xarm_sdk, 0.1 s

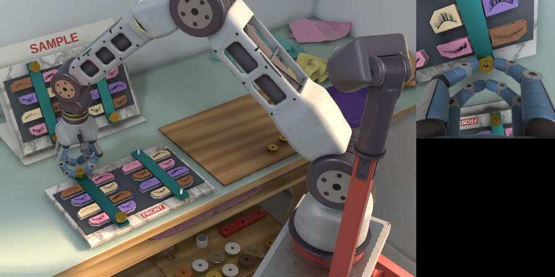R 897 65 46, 5 -4 -100, 63 77 0, 19, tips 19 -16 147, 18 19 147, -18 6 142, -18 -7 142. Base. Camera 94 1056 1051, 34 -73 -59, -89 -46 5
arm.set_servo_cartesian([896.9, 64.9, 46.4, -179.9, 3.9, 140.7])
arm.set_gripper_position(131)
arm.move_thumb(18.7, -16.4, 146.8)
arm.move_index(18.4, 19.0, 146.6)
arm.move_middle(-18.4, 6.2, 142.4)
arm.move_ring(-18.4, -6.9, 142.2)
base.move(0.0, 0.0, 0.0)

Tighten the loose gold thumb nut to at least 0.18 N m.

arm.set_servo_cartesian([890.5, 58.6, 47.4, -179.9, 3.9, 110.2])
arm.set_gripper_position(33)
arm.move_thumb(18.5, -6.3, 142.1)
arm.move_index(18.4, 3.1, 140.8)
arm.move_middle(-18.4, 2.7, 141.1)
arm.move_ring(-18.4, -4.4, 141.0)
base.move(0.1, 0.1, 0.0)
